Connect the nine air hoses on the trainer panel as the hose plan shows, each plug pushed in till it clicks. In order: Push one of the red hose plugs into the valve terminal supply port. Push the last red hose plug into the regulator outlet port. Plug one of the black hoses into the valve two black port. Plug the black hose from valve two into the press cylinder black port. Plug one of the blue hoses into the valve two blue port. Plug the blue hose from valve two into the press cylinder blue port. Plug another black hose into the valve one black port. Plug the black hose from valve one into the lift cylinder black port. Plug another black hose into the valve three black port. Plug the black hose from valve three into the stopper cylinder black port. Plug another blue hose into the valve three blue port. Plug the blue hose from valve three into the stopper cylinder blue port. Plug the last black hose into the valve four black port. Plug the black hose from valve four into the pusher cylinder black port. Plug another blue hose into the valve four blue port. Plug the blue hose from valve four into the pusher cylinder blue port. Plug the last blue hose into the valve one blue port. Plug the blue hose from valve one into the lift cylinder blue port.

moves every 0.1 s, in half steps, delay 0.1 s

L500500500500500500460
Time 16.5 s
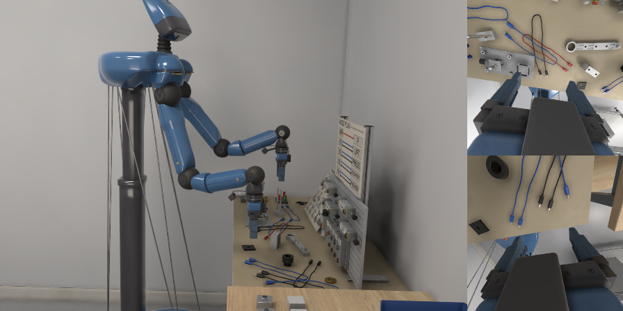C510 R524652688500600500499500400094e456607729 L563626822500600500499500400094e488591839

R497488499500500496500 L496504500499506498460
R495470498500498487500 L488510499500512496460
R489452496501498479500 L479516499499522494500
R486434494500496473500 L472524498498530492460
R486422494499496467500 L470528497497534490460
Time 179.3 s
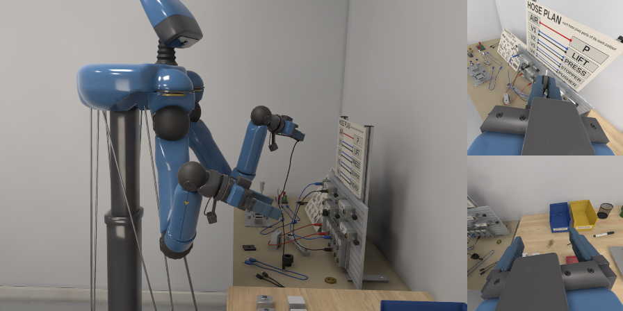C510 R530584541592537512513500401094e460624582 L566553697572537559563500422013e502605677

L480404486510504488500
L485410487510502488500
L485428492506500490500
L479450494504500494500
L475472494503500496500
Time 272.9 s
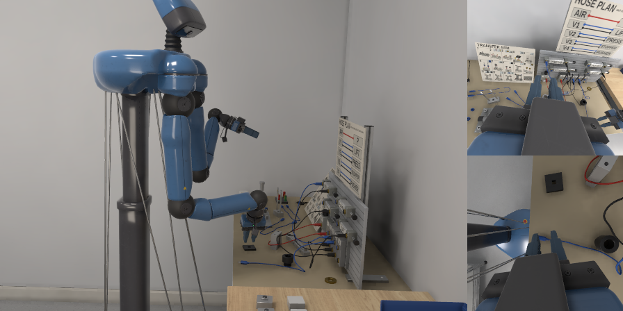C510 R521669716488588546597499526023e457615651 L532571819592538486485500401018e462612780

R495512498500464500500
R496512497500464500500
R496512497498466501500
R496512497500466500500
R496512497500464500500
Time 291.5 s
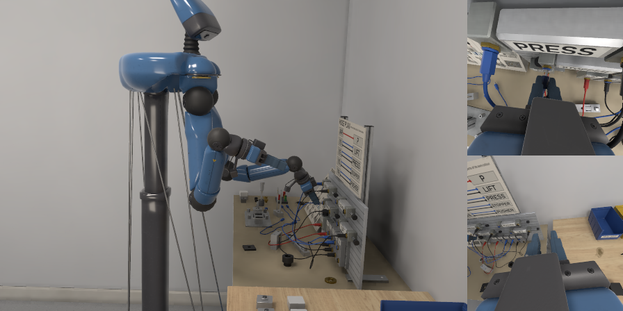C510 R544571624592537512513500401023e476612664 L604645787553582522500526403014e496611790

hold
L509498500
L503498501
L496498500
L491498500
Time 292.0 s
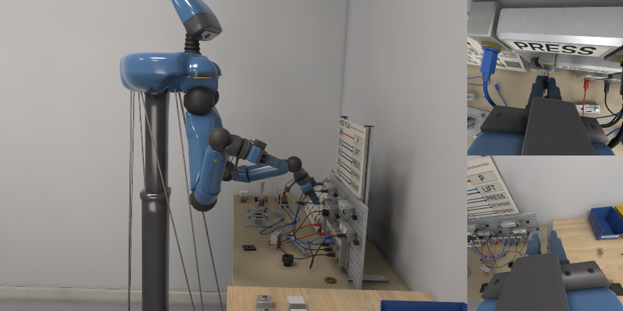C510 R544571624592537512513500401023e476612664 L604645787554581522500526403014e495611790

L489498501
hold
hold
hold
hold
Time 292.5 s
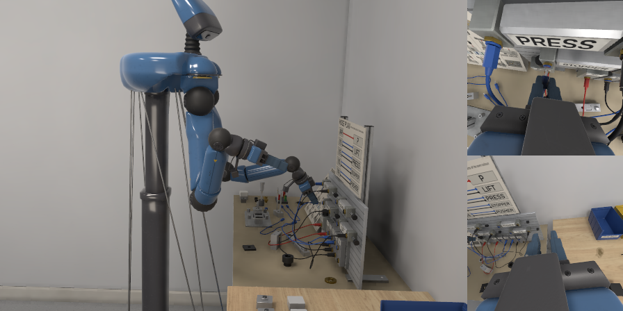C510 R544571624592537512513500401023e476612664 L602645787555581522500526403014e493612790

L502500499
hold
hold
hold
L505498502
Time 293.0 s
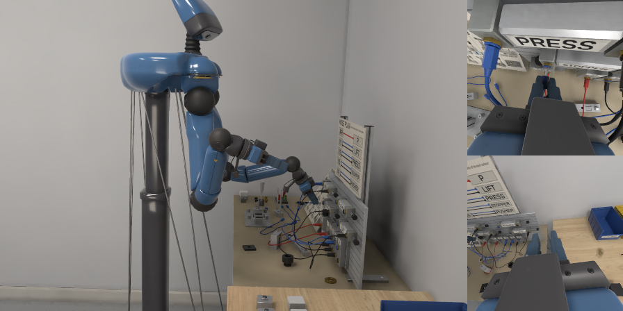C510 R545571624592537512513500401023e476612664 L602645787555581522500526403014e493612790

L513498505
L515500504
L513500500
L512498501499500498500
hold
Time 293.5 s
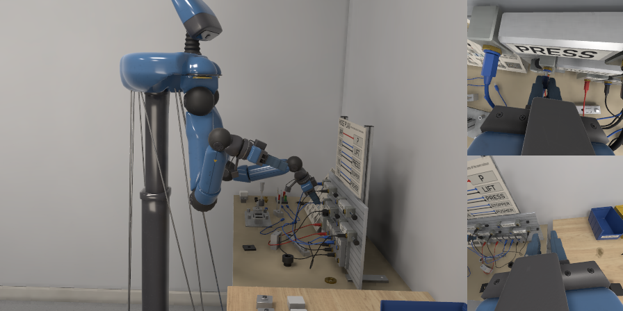C510 R544571623592537512513500401023e476612664 L605645788554581522500526403014e495611790

hold
hold
L512498501
L518496500
L518496500
L522496500
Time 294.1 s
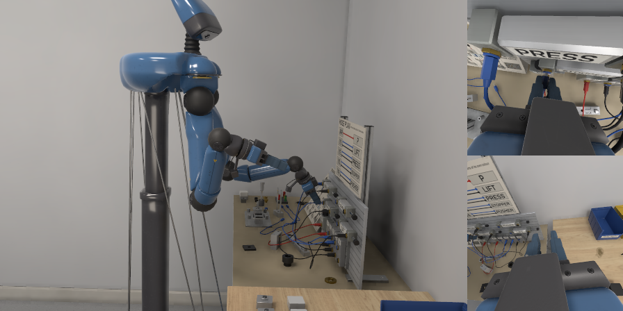C510 R544571623592537512513500401023e476612664 L605645788554582521500526403014e497611790

L527494500
L529494499
L527496500
hold
hold
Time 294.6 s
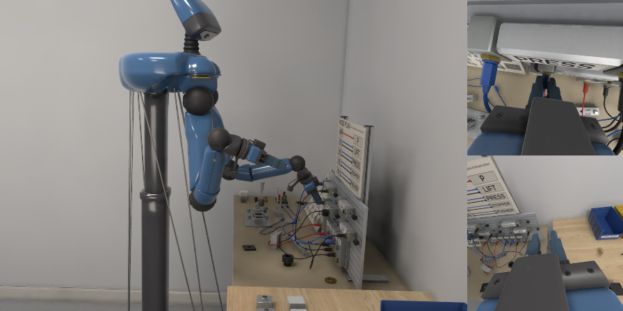C510 R544571624592537512513500401023e476612664 L607645787553582522500526403014e499610789

L514498502
L507498501
L500498500
L494500501
L494500501
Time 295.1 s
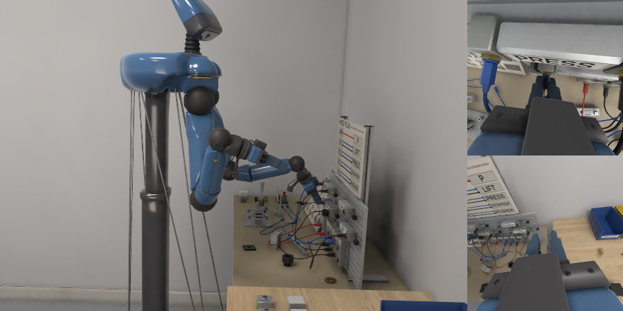C510 R545571624592537512513500401023e476612664 L607645787554581521500526403013e497610790

hold
hold
L497500499
L498500501501500502510
L498500501501500502505
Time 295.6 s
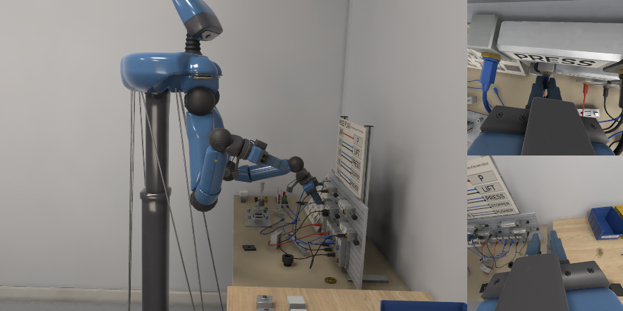C510 R545571624592537512513500401023e476612664 L607645787555580521500526403013e497611790

hold
hold
hold
L500498500
hold
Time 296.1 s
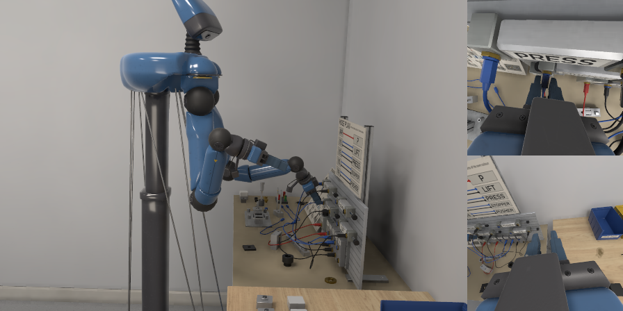C510 R545571624592537512513500401023e476612664 L607645788555581522500526403018e497611790

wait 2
L495480494
L488458488
L470440484
L451428482500500500505
L443428488498506501500
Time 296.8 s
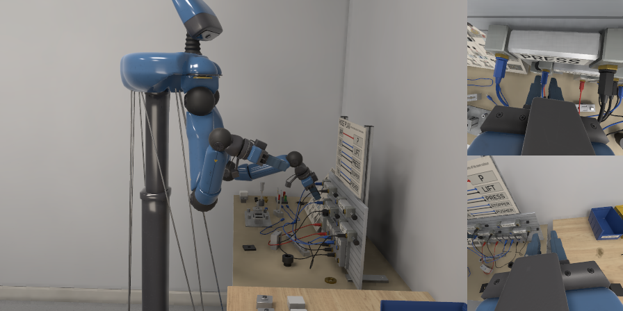C510 R545571624592537512513500401023e476612664 L603637785555581522500526403018e496611789

L445440500498514501500
L456470524496524502500
L469498542494532505500
L476512552495536507500
L478514551495536507500
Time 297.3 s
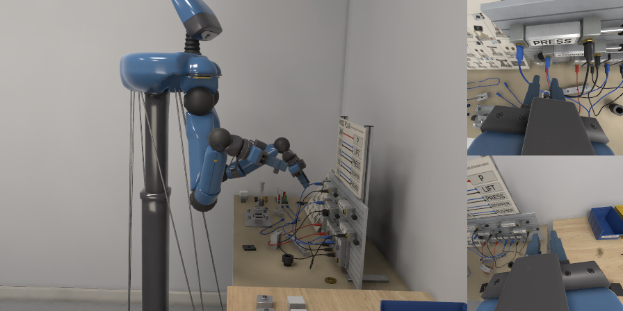C510 R544571623592537512513500401023e476612664 L590625789556583507479522405023e485613794

L477514549495536507500
L479516548496536506500
L487524551496536506500
L495534554495536509500
L500542555495536509500
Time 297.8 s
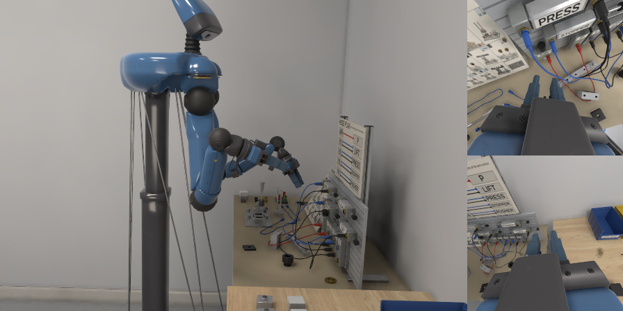C510 R544571623592537512513500401023e476612664 L585630802550585486449516416023e484614797

L503546556495536509500
L506548553498534510500
L508546547500534509500
L509546540501536511500
L510546535503536510500
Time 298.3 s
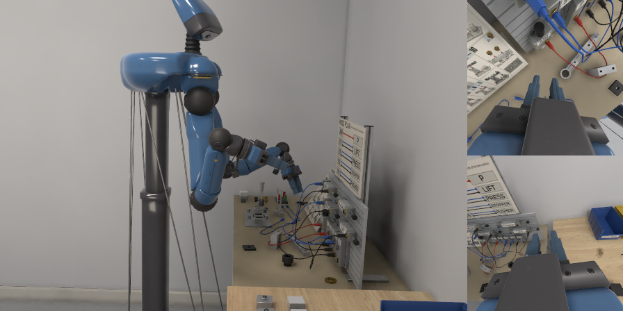C510 R545571624592537512513500401023e476612664 L586643817535588468422508438023e494611805

L512546534503534510500
L510544533503534512500
L509534527504528509500
L507524519504518505500
L503512510503508501500
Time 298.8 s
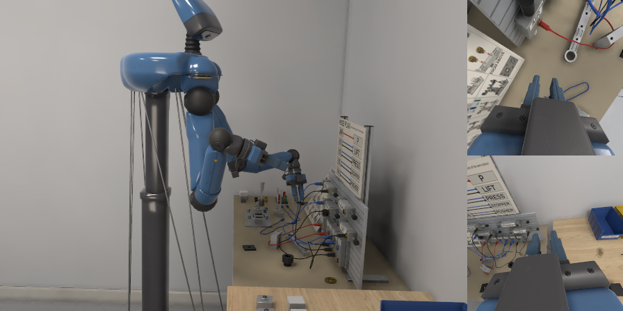C510 R545571624592537512513500401023e476612664 L589656826513592462405500467023e510603814

hold
L497498499500500500500
hold
hold
B500503500
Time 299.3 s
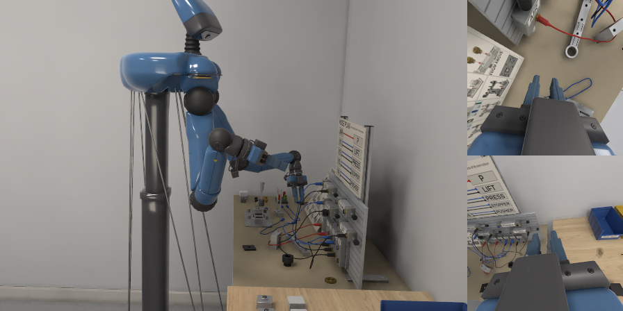C510 R544571623592537512513500401023e476612664 L589656827512592462405500470023e510603814

B500508499
B500513497
B500518496
B500524496
B500529495
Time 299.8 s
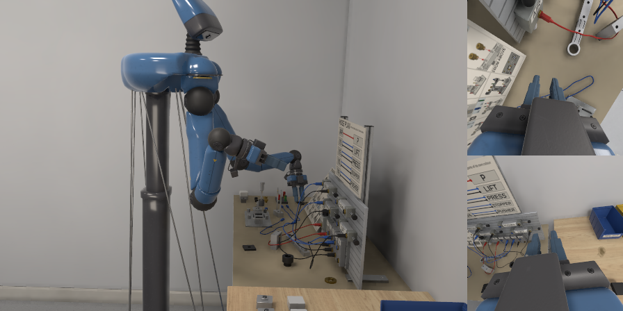C510 R544572627592537512512501401023e475612669 L590656830512592462405500470023e510603819

B499533494
B499537493
B500541492
B500546491
B500549491
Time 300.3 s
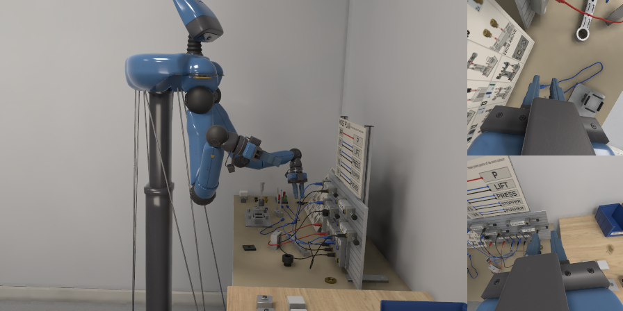C510 R541571645592537509510500400023e473612688 L592656846511592462404500473023e512603837

B500552490
B500555490
B499557489
B499558489
B500560489
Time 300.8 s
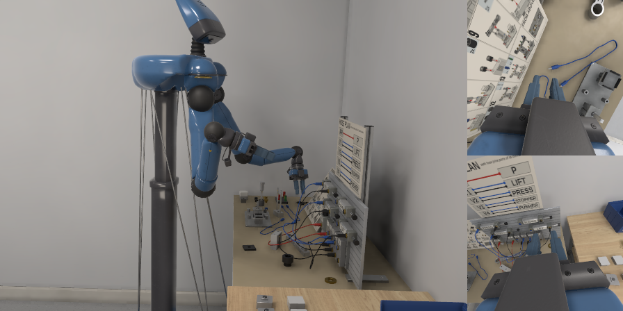C510 R538571671593537506506500400023e472612717 L597656871509592461403500476023e517603864

B500560489
B500560488
B500560488
B500561489
B499559489
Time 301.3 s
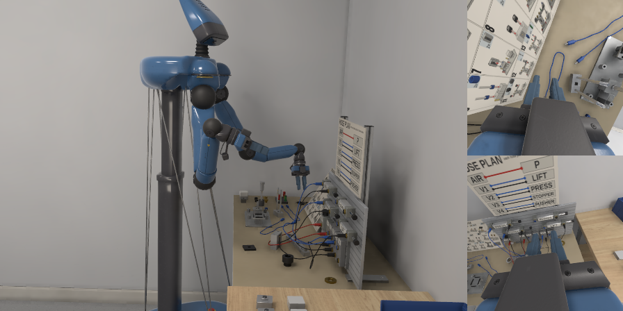C510 R535571701593537502502500400023e471612749 L603656897508592461402500481023e523603894

B499557489
B500555490
B500553490
B500549490
B500546491
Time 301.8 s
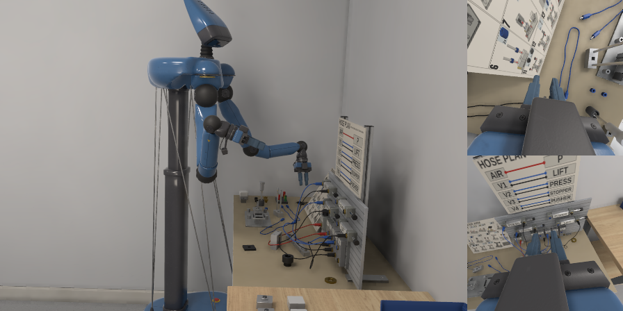C510 R534571729593537498497500400023e472612780 L609656923506592461401500485023e529603922

B500543492
B499539493
B499534494
B500530494
B500525495
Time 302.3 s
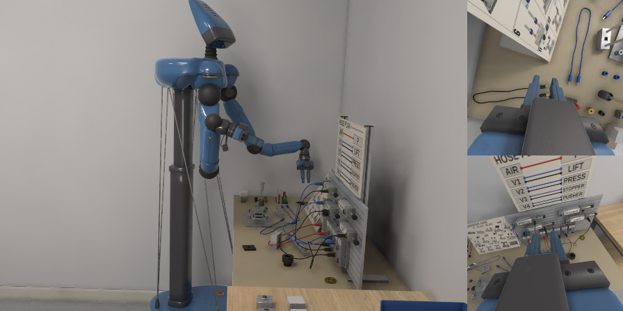C510 R534571749593537495494500400023e473612802 L615657941505592460401500488023e535603943

B500519496
B500514498
B500509499
B500504499
hold
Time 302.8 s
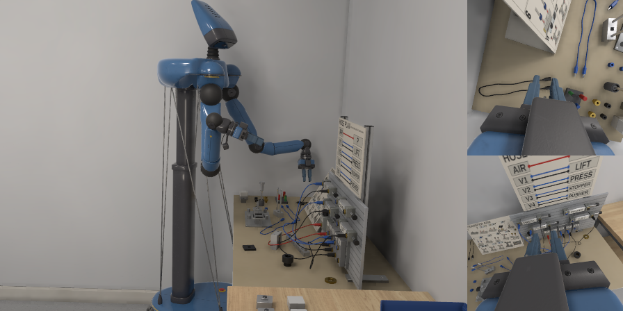C510 R534571758592537494493500400023e474612812 L618657949504592460401500489023e538603952

hold
hold
hold
hold
hold
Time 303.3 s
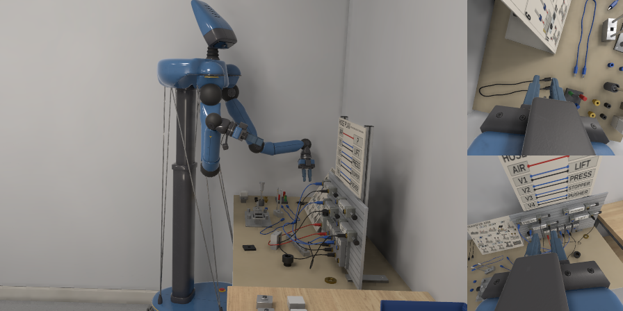C510 R534571758593537494493500400023e474612811 L618656948504592461401500489023e538603952

R500506500e500508500 L500506500e500508500
R499522498e500522500 L500520500e500522500
R499536498e500536500 L499536498e500536500
R500546500e498542505 L500546500e500542500
R501552502e499544512 L500552500e500542500
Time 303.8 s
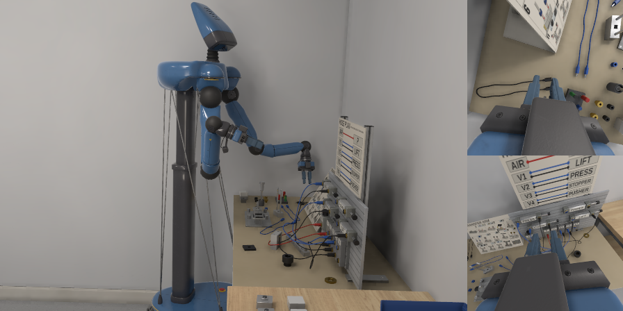C510 R534576758593537494493500400023e474616812 L618661948504592461401500489023e538607952

R501546502e498542505 L501546502e500540500
R500540500e500540500 L500540500e500540500
R497538499e499540498 L500538500e500540500
R497538499e499540498 L500538500e500540500
R500538500e501540497 L500536500e500540500
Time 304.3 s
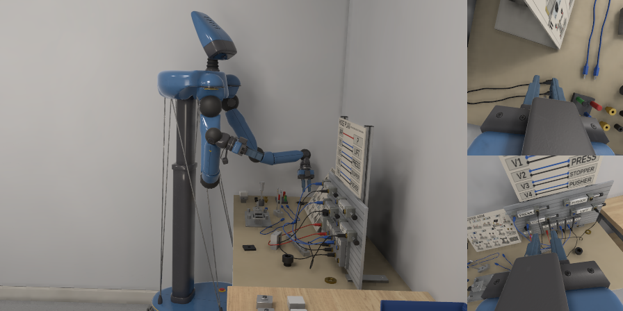C510 R534589758593537494493500400023e474628813 L618674948504592460401500489023e538619952

R500534500e502540495 L500534500e500542500
R500524500e501534488 L500524500e500538500
L500510500
hold
hold
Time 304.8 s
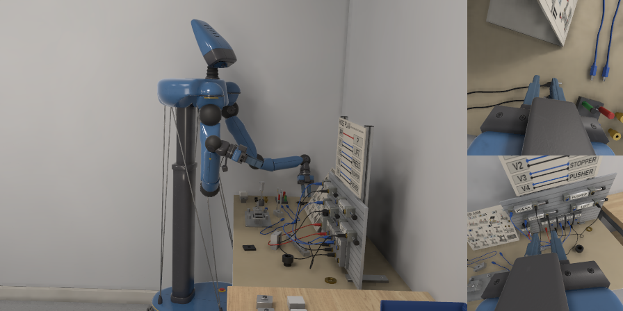C510 R534596758593537494493500400023e474637811 L618681948504592461401500489023e538628952

hold
hold
L497500499500508500500
L497500499500518500500
L499500498500526500500
